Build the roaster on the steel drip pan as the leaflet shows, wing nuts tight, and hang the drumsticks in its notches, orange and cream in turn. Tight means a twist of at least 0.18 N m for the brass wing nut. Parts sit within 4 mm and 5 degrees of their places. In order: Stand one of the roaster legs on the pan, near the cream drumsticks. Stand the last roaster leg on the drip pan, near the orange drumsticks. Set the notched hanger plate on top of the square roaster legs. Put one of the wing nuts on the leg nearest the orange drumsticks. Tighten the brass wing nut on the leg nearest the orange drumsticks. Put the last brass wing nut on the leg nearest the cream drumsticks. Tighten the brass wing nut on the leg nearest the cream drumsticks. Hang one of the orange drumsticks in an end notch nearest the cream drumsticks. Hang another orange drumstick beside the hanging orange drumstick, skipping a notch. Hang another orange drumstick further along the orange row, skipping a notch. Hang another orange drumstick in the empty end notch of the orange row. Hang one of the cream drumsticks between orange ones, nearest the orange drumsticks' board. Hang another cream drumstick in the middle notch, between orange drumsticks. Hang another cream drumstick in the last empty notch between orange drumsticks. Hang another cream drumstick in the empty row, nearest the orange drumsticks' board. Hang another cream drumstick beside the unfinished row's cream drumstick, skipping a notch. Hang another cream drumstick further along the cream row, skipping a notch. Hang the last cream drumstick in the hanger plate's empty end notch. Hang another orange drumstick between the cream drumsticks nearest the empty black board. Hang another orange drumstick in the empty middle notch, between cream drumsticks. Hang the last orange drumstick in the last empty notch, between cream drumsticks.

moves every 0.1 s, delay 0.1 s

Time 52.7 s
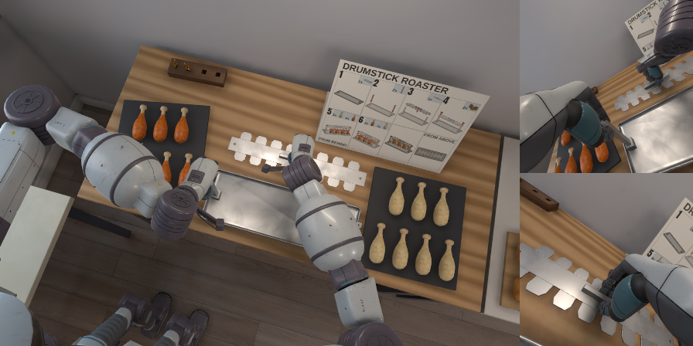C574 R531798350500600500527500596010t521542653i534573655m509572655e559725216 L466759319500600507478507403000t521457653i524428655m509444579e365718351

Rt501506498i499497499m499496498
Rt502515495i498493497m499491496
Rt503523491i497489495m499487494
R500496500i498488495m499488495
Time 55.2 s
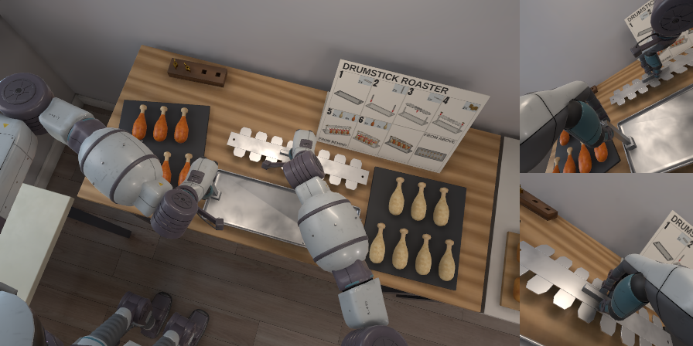C574 R531788350500600500527500596006t522545653i534571654m509571654e561721215 L465762320500600507478507403000t521457653i524428655m509444579e364707354

hold
hold
hold
L500504499e501496500
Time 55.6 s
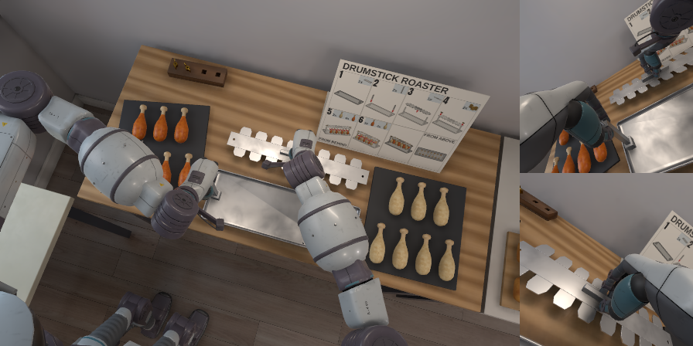C574 R531788350500600500527500596006t522545653i534571654m509571654e561721215 L465762320500600507478507403000t521457653i524428655m509444579e365706354

L500509499e502492501
L500511500501501501500e503491501
L500510500t502490497i502511496e502493501
Rt501523491 L500506500t501497499i501504499e501495500
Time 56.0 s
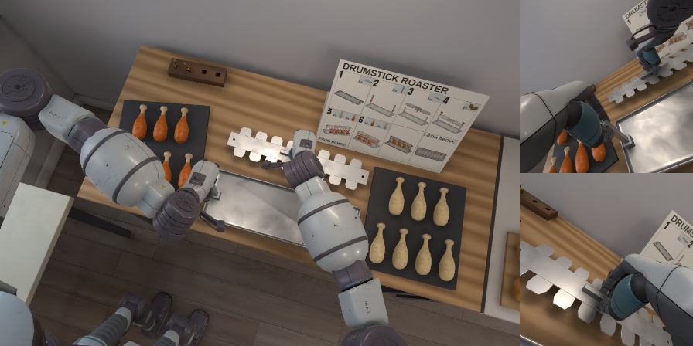C574 R531788350500600500527500596006t522545653i534571654m509571654e561721215 L465766320499600508478508403000t521457653i524428655m509444579e366703354

Lt500501500i500499500
hold
Lt500501500i499499500
hold
R500497499 L500499500t500503500i499497500
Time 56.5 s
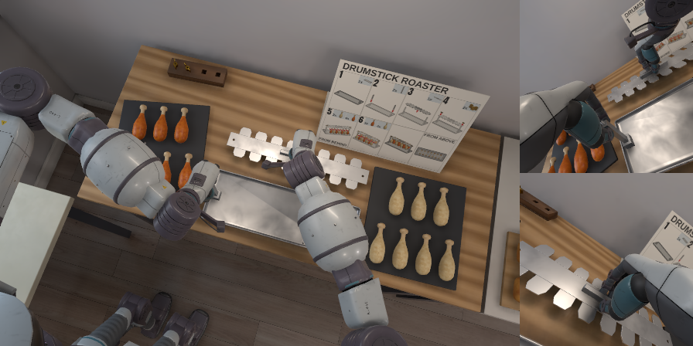C574 R531788350500600500527500596006t521545653i534571654m509571655e561721215 L465767320499600508477508403003t521459653i524426656m509444579e366702354

R499491495 L500492500t500507500i499492499m500501503e501485502
R497483491 L500482499t501509500i499490499m500501504e504465502
R494468483 L498466497t500506500i499493500m500501509e504445501
R491456476 L494457495t500502500m500500505e499437499
